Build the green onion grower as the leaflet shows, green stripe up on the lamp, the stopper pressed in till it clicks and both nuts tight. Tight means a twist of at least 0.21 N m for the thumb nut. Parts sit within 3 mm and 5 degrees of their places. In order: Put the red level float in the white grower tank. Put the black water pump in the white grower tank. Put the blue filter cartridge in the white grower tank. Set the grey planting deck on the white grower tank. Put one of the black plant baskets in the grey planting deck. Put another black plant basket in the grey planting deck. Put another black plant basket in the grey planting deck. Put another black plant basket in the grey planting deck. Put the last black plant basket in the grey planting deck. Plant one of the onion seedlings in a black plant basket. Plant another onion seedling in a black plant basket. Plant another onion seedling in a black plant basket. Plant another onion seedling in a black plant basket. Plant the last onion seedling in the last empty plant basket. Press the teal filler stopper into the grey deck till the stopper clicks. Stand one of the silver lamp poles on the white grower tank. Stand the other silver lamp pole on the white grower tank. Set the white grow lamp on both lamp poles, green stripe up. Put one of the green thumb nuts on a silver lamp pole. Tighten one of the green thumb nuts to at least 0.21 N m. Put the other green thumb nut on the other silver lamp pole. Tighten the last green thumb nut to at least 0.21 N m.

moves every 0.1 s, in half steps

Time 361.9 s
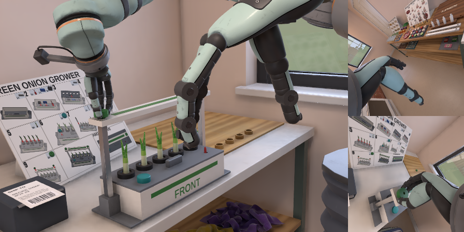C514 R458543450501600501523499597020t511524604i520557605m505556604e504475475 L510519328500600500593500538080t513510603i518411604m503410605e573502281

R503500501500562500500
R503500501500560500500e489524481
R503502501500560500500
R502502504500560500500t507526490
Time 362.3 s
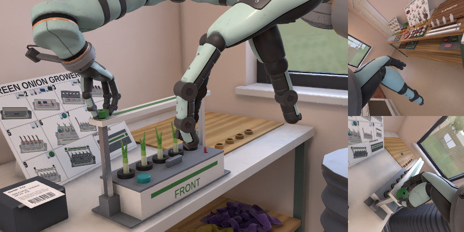C514 R458543450501600500565499576020t511524604i520557605m505556604e502479470 L510519328500600500593500538080t513510603i518411604m503410605e573502281

R501500502500560500500
R503500501500562500500
R503500501498560501500
R502500504498560501500
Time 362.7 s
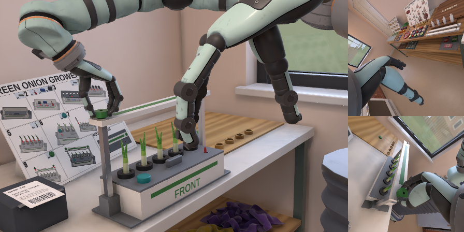C514 R458543450500600499592500540020t513524604i520557605m505556604e501483469 L510519328500600500593500538080t513510603i518411604m503410605e573502281

R502500504500562500500
R503500503500562500500
R503500501500560500500
R503500503500560500500
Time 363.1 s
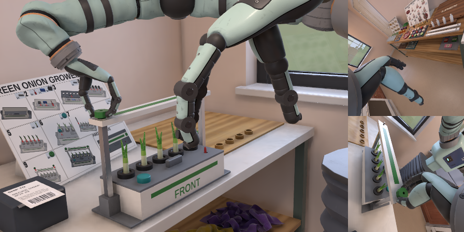C514 R458543450501600500600499494020t513524604i520557605m505556604e501488472 L510519328500600500593500538080t513510603i518411604m503410605e573502281

R503500503500560500500e510534533
R503500503498562501500
R503500503498562501500
R503500501500560500500
